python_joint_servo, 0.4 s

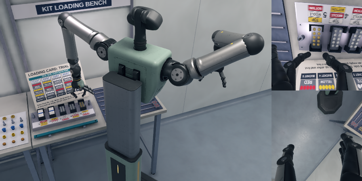R joints -27 128 32 129 -67 25 64, 411 -313 399, 0 0 -100, 0 100 0, 126, tips 0 -75 145, 23 74 147, 0 74 147, -23 74 147. L joints -6 111 -83 118 -1 -7 57, 90 561 103, 0 0 -100, -81 59 0, 32, tips 0 26 145, 23 -102 129, 0 -24 146, -23 -102 129. Torso joints 943. Base. Camera -956 -644 1312, 67 44 -60, 56 -83 1
right.servo_j([-0.479, 2.242, 0.561, 2.249, -1.161, 0.430, 1.114])
right.gripper.move(0.126)
right.move_thumb(0.000, -0.075, 0.145)
right.move_index(0.023, 0.074, 0.147)
right.move_middle(0.000, 0.074, 0.147)
right.move_ring(-0.023, 0.074, 0.147)
left.servo_j([-0.100, 1.939, -1.446, 2.052, -0.014, -0.114, 0.992])
left.gripper.move(0.032)
left.move_thumb(0.000, 0.026, 0.145)
left.move_index(0.023, -0.102, 0.129)
left.move_middle(0.000, -0.024, 0.146)
left.move_ring(-0.023, -0.102, 0.129)
torso.move(0.943)
base.move(0.000, 0.000, 0.000)

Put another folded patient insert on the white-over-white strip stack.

right.servo_j([-0.478, 2.241, 0.561, 2.250, -1.161, 0.431, 1.114])
left.servo_j([-0.026, 1.859, -1.137, 2.094, -0.396, -0.195, 1.138])
